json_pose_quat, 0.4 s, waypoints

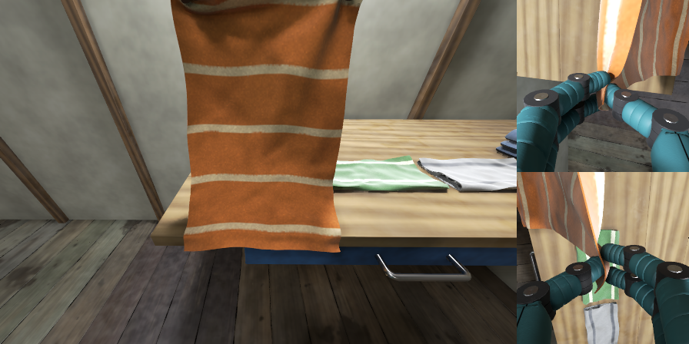R 513 -119 1155, 26 5 -96, 97 0 26, 0, tips 0 -5 143, 12 6 145, -12 8 145. L 517 99 1156, 26 -21 -94, -96 0 -27, 0, tips 0 6 146, 12 -2 147, -12 -6 147. Base. Head 0 32. Camera 198 0 1067, 85 0 -53, 0 -100 0
{"right": {"position": [0.513, -0.119, 1.155], "rotation": [0.076, 0.698, 0.704, 0.110], "gripper": 0.000, "thumb": [0.000, -0.005, 0.143], "index": [0.012, 0.006, 0.145], "middle": [-0.012, 0.008, 0.145]}, "left": {"position": [0.517, 0.099, 1.156], "rotation": [0.020, -0.686, 0.707, -0.168], "gripper": 0.000, "thumb": [0.000, 0.006, 0.146], "index": [0.012, -0.002, 0.147], "middle": [-0.012, -0.006, 0.147]}, "base": [0.000, 0.000, 0.000], "head": [-0.001, 0.558]}

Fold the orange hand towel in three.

{"right": {"position": [0.543, -0.120, 1.120], "rotation": [0.096, 0.694, 0.702, 0.129], "thumb": [0.000, 0.002, 0.140], "index": [0.012, 0.000, 0.143], "middle": [-0.012, 0.001, 0.142]}, "left": {"position": [0.548, 0.099, 1.121], "rotation": [0.040, -0.681, 0.707, -0.187], "thumb": [0.000, -0.009, 0.138], "index": [0.012, 0.009, 0.141], "middle": [-0.012, 0.006, 0.141]}, "head": [-0.001, 0.556]}
